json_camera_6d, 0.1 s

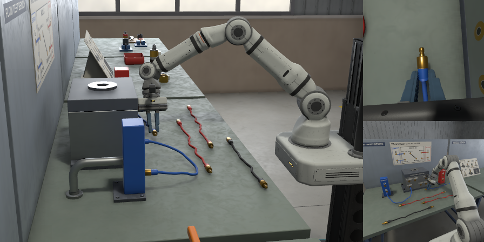R -106 32 1822, 7 99 -11, -98 5 -21, 15. Camera 630, 1 -95 -31
{"arm": {"position": [-0.106, 0.032, 1.822], "rotation": [0.199, -0.125, -0.972, -0.977, 0.048, -0.207], "gripper": 0.015}}

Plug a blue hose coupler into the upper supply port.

{"arm": {"position": [-0.094, 0.013, 1.791], "rotation": [0.114, -0.121, -0.986, -0.993, 0.019, -0.117], "gripper": 0.000}}
